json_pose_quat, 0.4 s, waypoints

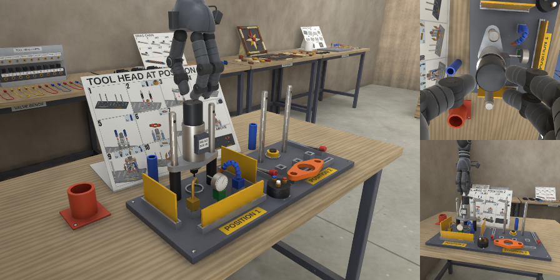R 792 -30 1066, 0 0 -100, -98 -18 0, 33, tips 0 -29 176, 15 27 178, -15 27 178. Base. Camera 180 291 1213, 80 -48 -36, -51 -86 0
{"arm": {"position": [0.792, -0.030, 1.066], "rotation": [0.001, 0.770, -0.639, 0.001], "gripper": 0.033, "thumb": [0.000, -0.029, 0.176], "index": [0.015, 0.027, 0.178], "middle": [-0.015, 0.027, 0.178]}, "base": [0.000, 0.000, 0.000]}

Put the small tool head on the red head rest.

{"arm": {"position": [0.790, -0.030, 1.054], "rotation": [-0.001, 0.768, -0.640, 0.000], "gripper": 0.045, "thumb": [0.000, -0.036, 0.176], "index": [0.015, 0.035, 0.178], "middle": [-0.015, 0.035, 0.178]}}
